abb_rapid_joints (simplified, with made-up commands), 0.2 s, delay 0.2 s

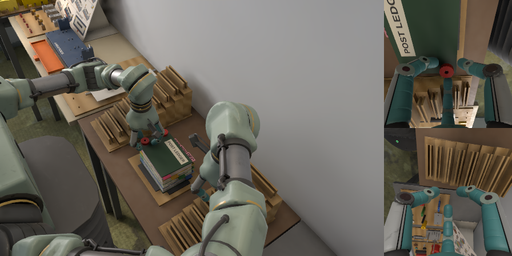R joints 133 50 -121 109 148 -103 107, 437 -282 235, 0 1 -100, 92 -40 0, 35, tips 0 -25 146, 22 13 146, -22 13 147. L joints 72 17 -61 112 153 -162 -173, 427 51 108, 0 0 -100, -89 -45 0, 40, tips 0 28 147, 25 -13 147, -24 -14 146. Torso joints 281. Base. Camera 136 -542 870, 43 53 -73, 81 -58 5
T_ROB_R: MoveAbsJ [133.2,50.1,-120.9,109.4,148.4,-103.2,106.5], v10, fine, tool0;
T_ROB_R: g_MoveTo 35.2;
T_ROB_R: Set_thumb [0.0,-25.2,146.1];
T_ROB_R: Set_index [22.2,12.9,146.4];
T_ROB_R: Set_middle [-22.2,13.2,146.6];
T_ROB_L: MoveAbsJ [71.6,17.1,-60.6,111.7,153.3,-162.2,-173.1], v10, fine, tool0;
T_ROB_L: g_MoveTo 39.7;
T_ROB_L: Set_thumb [0.0,27.8,146.7];
T_ROB_L: Set_index [25.0,-13.1,146.6];
T_ROB_L: Set_middle [-23.8,-13.9,146.5];
Set_torso [281.0];
Set_base [0.0,0.0,0.0];

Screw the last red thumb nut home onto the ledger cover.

T_ROB_R: MoveAbsJ [133.1,50.1,-120.9,109.4,148.3,-103.2,106.5], v10, fine, tool0;
T_ROB_R: g_MoveTo 35.3;
T_ROB_R: Set_thumb [0.0,-24.7,146.2];
T_ROB_R: Set_index [21.8,13.2,146.5];
T_ROB_R: Set_middle [-21.6,12.8,146.5];
T_ROB_L: MoveAbsJ [73.3,18.1,-63.1,111.4,146.8,-154.0,-162.6], v50, fine, tool0;
T_ROB_L: g_MoveTo 31.3;
T_ROB_L: Set_thumb [0.0,22.5,145.1];
T_ROB_L: Set_index [17.6,-10.8,144.5];
T_ROB_L: Set_middle [-17.9,-10.5,144.5];
